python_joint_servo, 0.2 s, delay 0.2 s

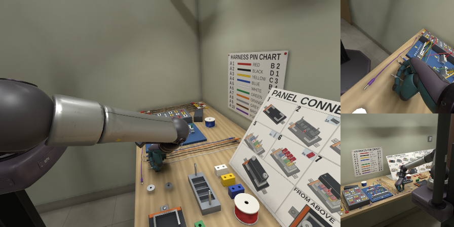R joints 47 81 62 87 -35 67 -85, 462 18 -7, -22 -5 -97, -26 96 1, 0, tips 18 39 104, 19 56 106, 6 45 63, -10 43 56, -22 41 51. Torso joints 664. Base. Camera 482 -495 405, 13 93 -35, 98 -18 -12
arm.servo_j([0.823, 1.419, 1.079, 1.518, -0.619, 1.175, -1.485])
arm.gripper.move(0.000)
arm.move_thumb(0.018, 0.039, 0.104)
arm.move_index(0.019, 0.056, 0.106)
arm.move_middle(0.006, 0.045, 0.063)
arm.move_ring(-0.010, 0.043, 0.056)
arm.move_little(-0.022, 0.041, 0.051)
torso.move(0.664)
base.move(0.000, 0.000, 0.000)

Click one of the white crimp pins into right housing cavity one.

arm.servo_j([0.834, 1.392, 1.108, 1.538, -0.613, 1.192, -1.459])
arm.move_thumb(0.020, 0.049, 0.100)
arm.move_index(0.021, 0.044, 0.099)
arm.move_middle(0.006, 0.045, 0.062)
arm.move_ring(-0.010, 0.044, 0.055)
arm.move_little(-0.022, 0.042, 0.051)
